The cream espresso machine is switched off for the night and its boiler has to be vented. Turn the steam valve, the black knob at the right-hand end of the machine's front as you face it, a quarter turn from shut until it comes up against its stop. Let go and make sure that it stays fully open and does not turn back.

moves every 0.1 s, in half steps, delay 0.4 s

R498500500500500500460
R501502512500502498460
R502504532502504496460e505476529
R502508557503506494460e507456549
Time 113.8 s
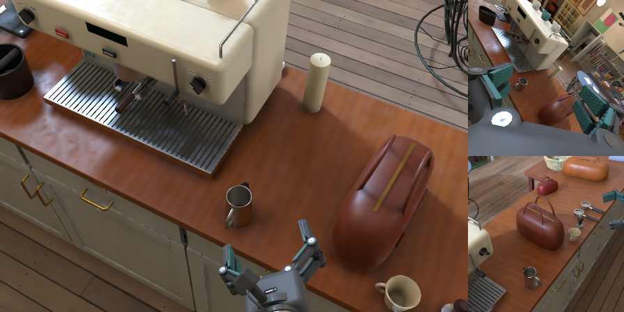C554 R517676338495535593592465518112e573680180

R504514575505508490462
R501516587507510489500
R494518596507512489500
R485522601507512487500
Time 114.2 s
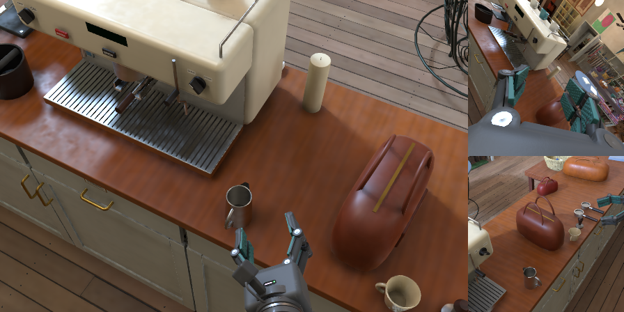C554 R517676343498534594592463516063e574677182

R475528600507512487500
R467530595509512489500
R458532590509512487500
R447534583507512487500e477468650
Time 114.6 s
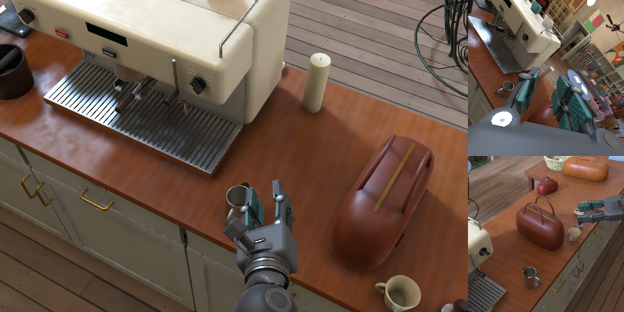C554 R517680362507530595589455507036e573661200

R435536577507514487500e469472654
R426538568507514487500
R421538560507512487500
R418538553509512487500
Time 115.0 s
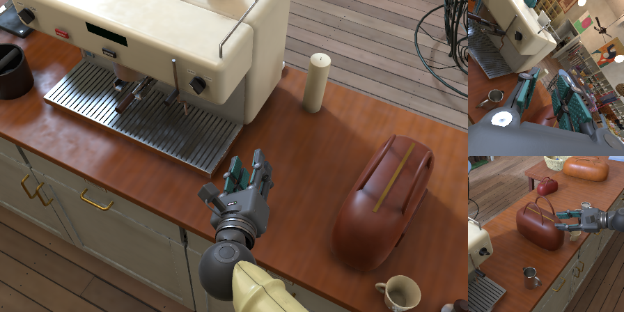C554 R509687382518524595585447497036e571649230

R416540549509512487500
R416540549507512489500
R416540551505512489500
R423538556507512487500
